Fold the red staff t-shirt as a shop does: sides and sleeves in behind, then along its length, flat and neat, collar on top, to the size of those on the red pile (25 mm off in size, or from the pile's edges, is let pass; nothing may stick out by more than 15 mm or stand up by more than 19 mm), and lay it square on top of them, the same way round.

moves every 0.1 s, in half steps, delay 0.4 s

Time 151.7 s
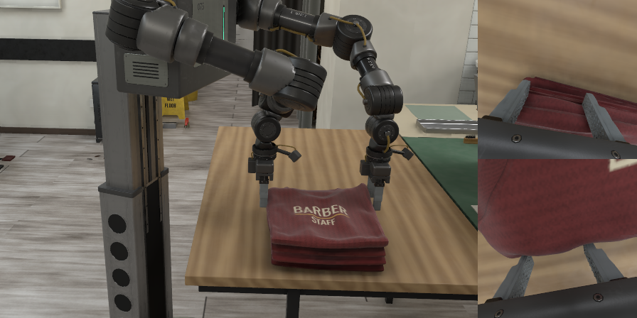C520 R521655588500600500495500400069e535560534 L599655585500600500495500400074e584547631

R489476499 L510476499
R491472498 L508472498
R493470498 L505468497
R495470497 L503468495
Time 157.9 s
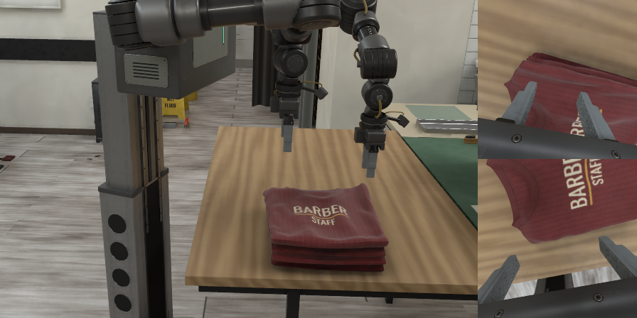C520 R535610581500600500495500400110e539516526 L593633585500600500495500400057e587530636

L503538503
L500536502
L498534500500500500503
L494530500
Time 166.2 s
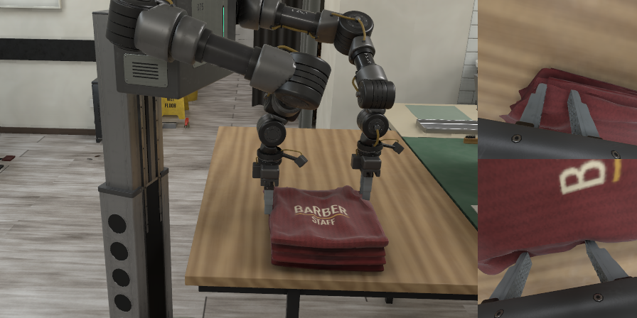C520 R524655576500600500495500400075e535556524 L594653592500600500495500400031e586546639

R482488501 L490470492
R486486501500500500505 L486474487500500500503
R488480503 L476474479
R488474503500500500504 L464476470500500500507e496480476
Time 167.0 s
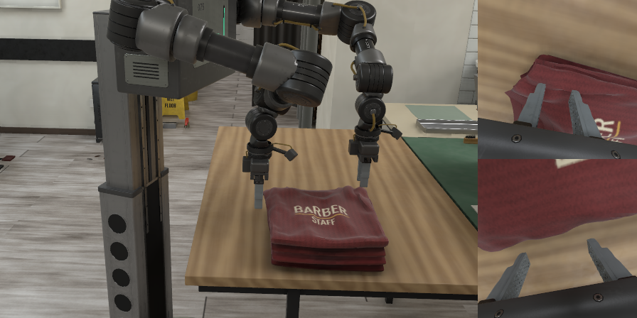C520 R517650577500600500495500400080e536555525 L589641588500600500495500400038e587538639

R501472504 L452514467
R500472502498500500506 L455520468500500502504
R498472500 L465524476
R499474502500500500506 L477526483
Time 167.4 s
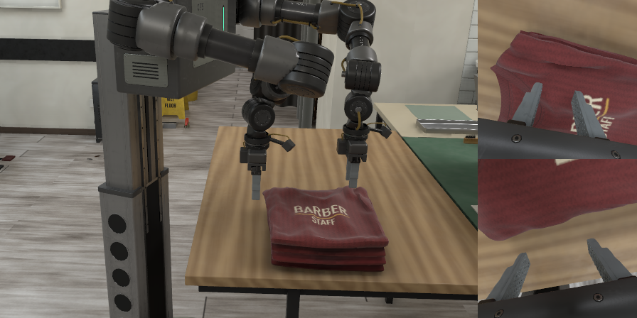C520 R515643577500600501495501400087e537551526 L579639580500600500495500400042e586536632

R499476502 L488528493
R502478501500500500506 L495530497
R502480501e505470505 L500530498
R500482500500500500504e505464511 L500530498
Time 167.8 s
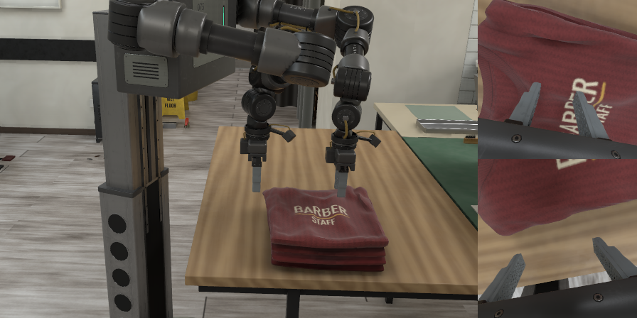C520 R515637577500600500495500400100e539545527 L571643574500600500495500400046e583540625

R498484500 L500528500
R498486500 L498526500
L500514500
hold
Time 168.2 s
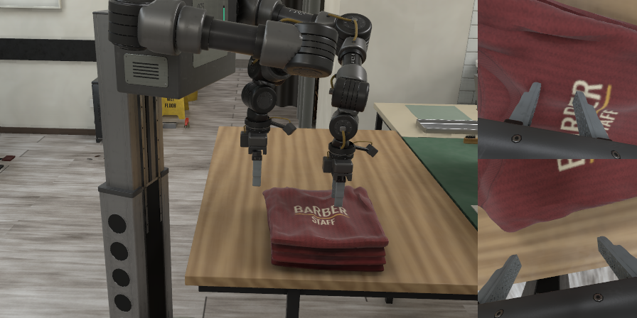C520 R516633578500600500495500400110e539541528 L570650573500600500495500400046e581545623

R500500500 L500502500
hold
hold
hold
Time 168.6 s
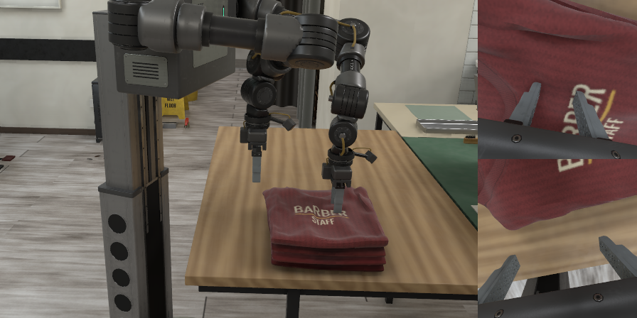C520 R515631578500600500495500400110e540537529 L570654574500600500495500400046e580549622

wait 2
L500488500
L502474500500498500503
L504460499
L504452499500500500510e509458502
L508446498
L510442499500500500512
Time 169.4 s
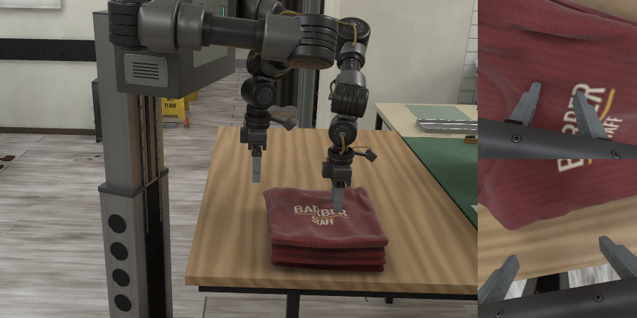C520 R515631578500600500495500400110e540537529 L570652574500600500495500400046e580548622

L516440500
L524442498500500500515
L528442497
L532444496500500500517
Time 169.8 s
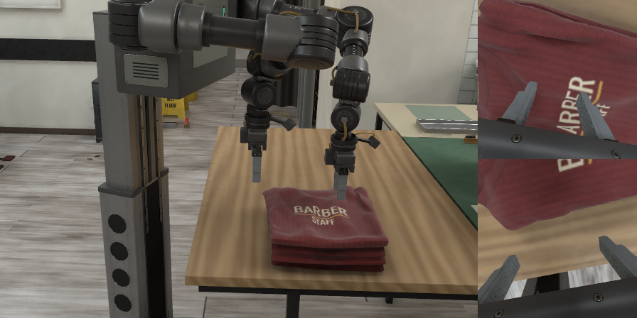C520 R515631578500600500495500400110e540537529 L572642573500600500496500400063e582541623

L534450496
L532456496500500500513
L528464497
L524472498
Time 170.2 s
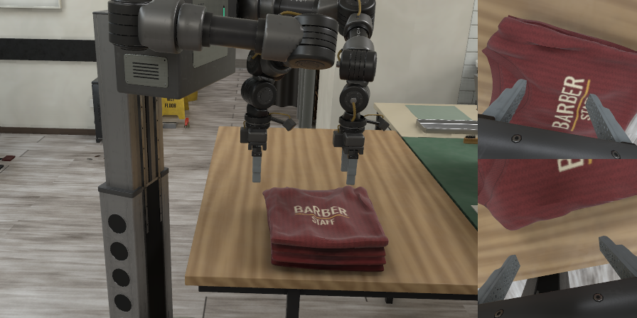C520 R516631578500600500495500400110e540537529 L577629573500600500496500400090e584532625

L514486499
hold
hold
L500500500
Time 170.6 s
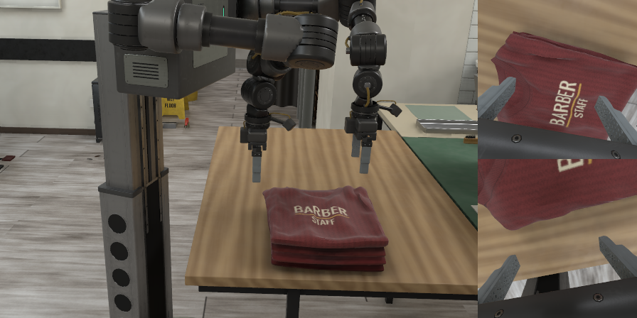C520 R515631578500600500495500400110e540537529 L583621572500600500496500400110e584525627

L503498503
L513490519
L528480536
L537472550
L541468558
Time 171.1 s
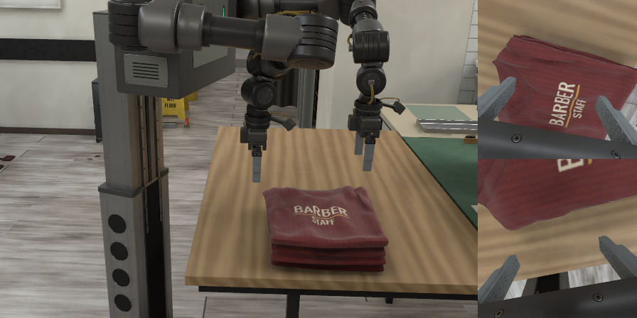C520 R515631578500600500495500400110e540537529 L584620572500600500496500400110e584524627

L541470556e508470549
L534474545
L518484524
hold
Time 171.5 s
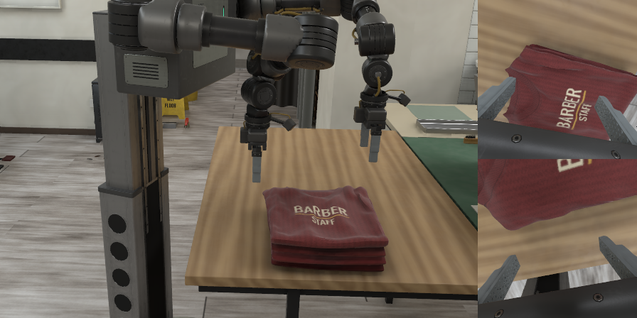C520 R516631578500600500495500400110e540537529 L590615580500600500496500400110e586521634

L500500500
hold
R500500500500500500495
R501506506
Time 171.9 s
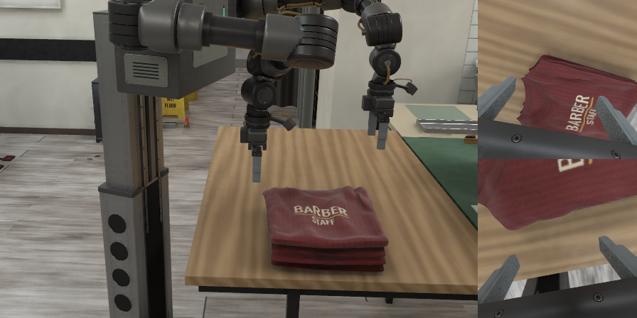C520 R515631578500600500495500400110e540537529 L596611588500600499495499400110e588516643

R501512510500500500490
R500516515
R500520515500500500491
R502524516
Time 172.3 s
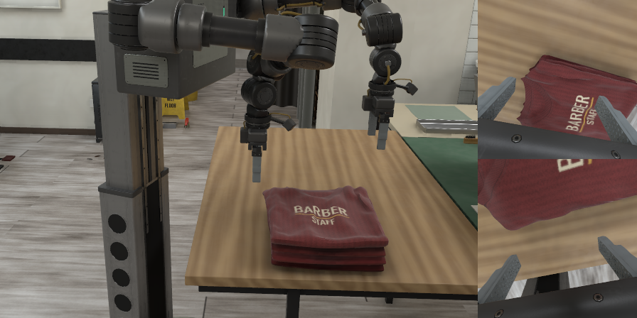C520 R516631578500600500495500400105e540537529 L596611588500600500496500400110e588516643

R501524518500500500493
R501526518
R501528518500500500494
R500532516
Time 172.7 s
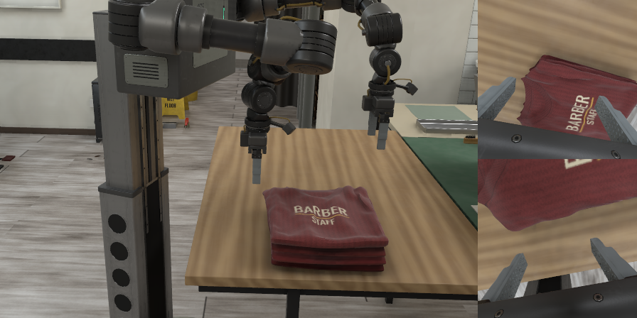C520 R516635581500600500495500400088e540540531 L596611588500600500496500400110e588516643

R500530515500500500496
R501532512
R501532510
R502534508
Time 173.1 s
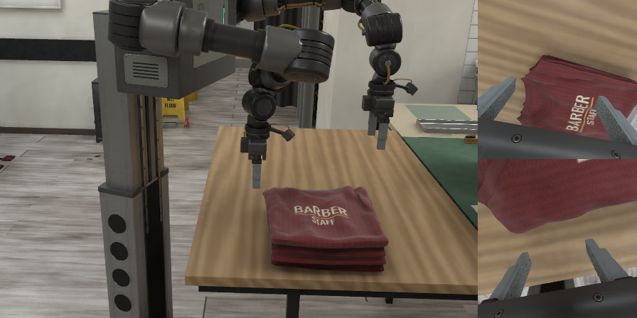C520 R516640585500600500495500400075e539545535 L596611588500600500496500400110e588516643

R506534507e491536496
R509530504
R511524501502500500503
R515516500
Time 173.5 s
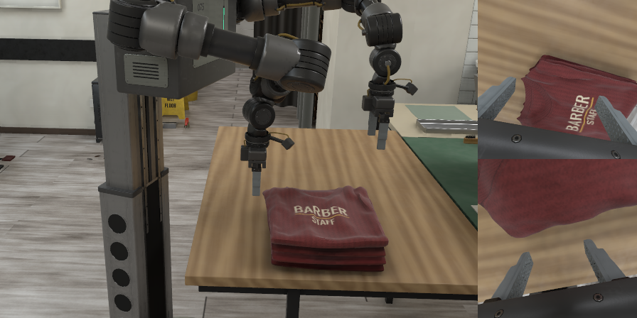C520 R516647587500600500495500400071e538551537 L596611588500600500496500400110e588516643

R516510500
R518504499500500498495
R520502499
R521500501500500500494
